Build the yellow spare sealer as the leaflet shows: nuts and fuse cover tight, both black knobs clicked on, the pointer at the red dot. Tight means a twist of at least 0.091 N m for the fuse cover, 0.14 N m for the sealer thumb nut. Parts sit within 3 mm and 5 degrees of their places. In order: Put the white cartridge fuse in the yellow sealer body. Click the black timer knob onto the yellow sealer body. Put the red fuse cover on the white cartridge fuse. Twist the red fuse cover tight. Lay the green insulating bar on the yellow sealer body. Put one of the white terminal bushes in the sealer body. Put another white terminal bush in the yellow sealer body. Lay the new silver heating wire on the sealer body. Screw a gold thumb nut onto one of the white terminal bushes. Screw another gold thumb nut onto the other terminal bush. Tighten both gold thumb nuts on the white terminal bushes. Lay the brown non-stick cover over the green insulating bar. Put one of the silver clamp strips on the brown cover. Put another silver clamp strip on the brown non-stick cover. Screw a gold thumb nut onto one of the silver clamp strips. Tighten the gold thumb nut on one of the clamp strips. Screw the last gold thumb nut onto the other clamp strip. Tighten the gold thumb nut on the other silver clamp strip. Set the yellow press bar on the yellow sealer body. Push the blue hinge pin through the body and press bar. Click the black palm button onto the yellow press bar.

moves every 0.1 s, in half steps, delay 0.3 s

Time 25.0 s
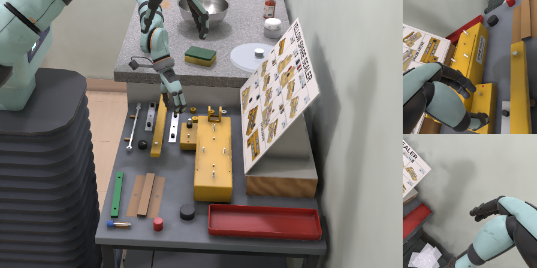C537 R493592457500600500600500496081t513490603i518589604m503589605e420593426 L485709567501600500438500579035t512484604i518436605m503437605e456641654

L458544480499514502500e499532479
L477536492500508500500
L492526498
L497514501
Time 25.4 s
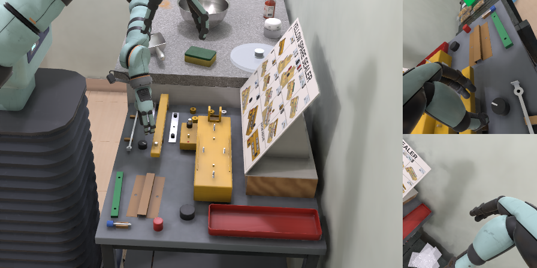C537 R493592457500600500600500496081t513490603i518589604m503589605e420593427 L468719556501600500460500591035t512484604i518436605m503437605e457651648

hold
hold
hold
hold
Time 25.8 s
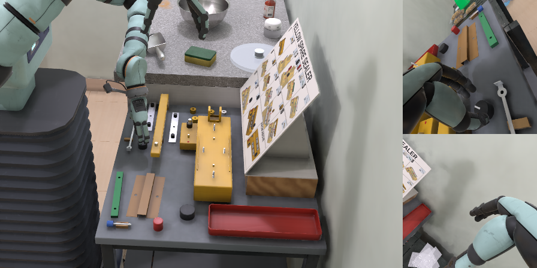C537 R493592457500600500600500496081t513490603i518589604m503589605e420593426 L465725555501600500463500593035t512484604i518436605m503437605e455655646

hold
L501496503
hold
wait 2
L501504503497500501500
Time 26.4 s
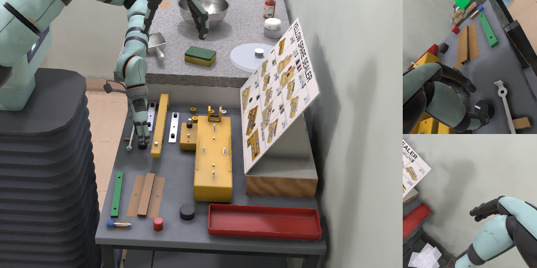C537 R493592457500600500600500496081t513490603i518589604m503589605e420593426 L465725555501600500463500593035t512484604i518436605m503437605e455655646

L505512504
L503518504
L499522502
L498518504500498500500
L499510502
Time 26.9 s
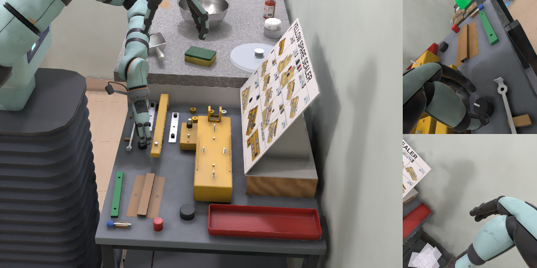C537 R493592457500600500600500496081t513490603i518589604m503589605e420593426 L466727555500600499463501593035t512484604i518436605m503437605e455655646

L499504502500500500500
hold
hold
R496514505t500502501i500498501m500497500 Lt500497500i500503500m500502500
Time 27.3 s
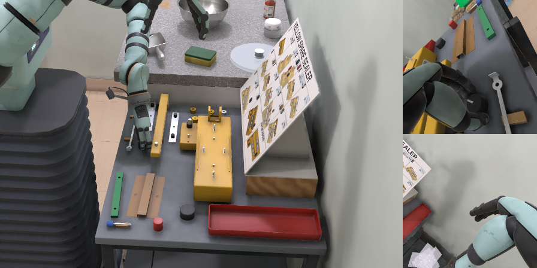C537 R493592457500600500600500496081t513490603i518589604m503589605e420593426 L466731556500600499462501593035t512484604i518436605m503437605e454658645

R495534506500498500500t500508501i500492501m500492500 Lt500495500i500505500m500505500
R494556508t500511501i500489501m500488500
R490578511500496500500t500512500i500488500m500488500 Lt500496500i500505500m500505500
R489598515500496500500t500511500i500489500m500488500 Lt500496500i500505500m500505500
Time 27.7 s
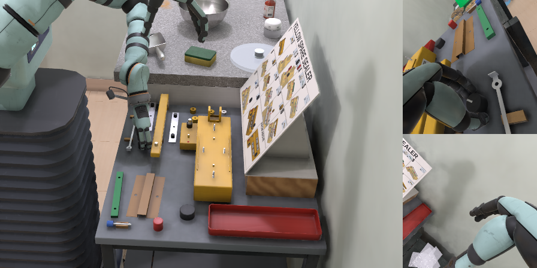C537 R493595458500600500600500496081t513491604i518588605m503588605e420593426 L466731556500600499462501593033t512483604i518438605m503438605e454658645

R488610516500496500500t500512500i500489500m500488500 Li500505500m500505500
R487616518500494500500t500513500i500488500m500488500 Lt500499500i500501500m501500500
R487618518502494501500t500504500i500499500m500499500 Lt501494499i500502499m500500499
R489618519502496501500t500508499i500497499m500499499 Lt501489497i499505498m500502498
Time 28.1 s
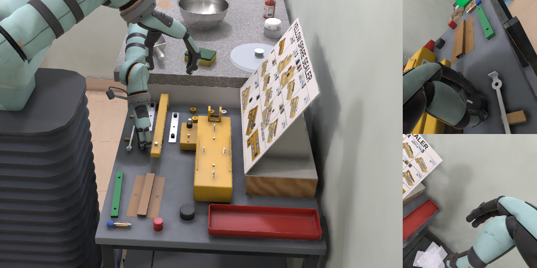C537 R492614460500600500600500498055t513505604i518572606m503573605e413598422 L466731556500600499462501593024t512479605i518443605m503443605e454658645

R488620521500496500500t500502500i500497500m500497500 L499496502t501487497i499507498m500504499
R486620520500494500500t500501500i500497500m500498500 L499484502t501489497
R487618518500494500500t500505500i500494500m500496500 L500468500t501489497i500508498m500505499
R487618518500496500500t500499500i500499500m500500501 L502448501
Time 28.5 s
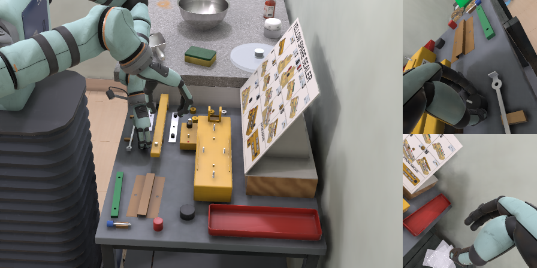C537 R490641464500600500600500502039t513515604i518566605m503567605e407602419 L466731556500600499462501593022t513478604i518444605m503443605e454658645

R487618518500496500500t500504500i500497500m500498500 L508434502500504500500
R489618519500494500500t500499500i500501500 L521444503500520500500
R488618521501494498500 L533464505502534501500
R490608517501496498500e520560500 L539480505501540503500
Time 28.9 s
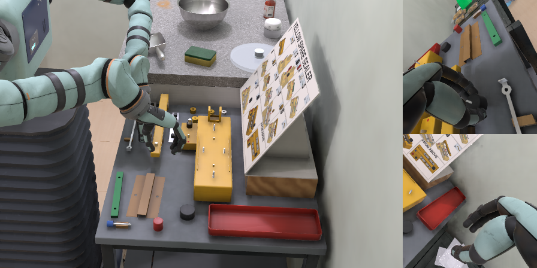C537 R487668468499600500600501506033t513517604i518561605m503564606e408609418 L467723556500600499463501593021t513477604i518444605m503444605e456654646

R491594514498498499500e520558505 L541490506499540502500
R491586514498496499500 L549494508501538498500e535424444
R490582513 L555496506502536496500e513486473
R490582513500498500500 L548498505500540500500e496544498
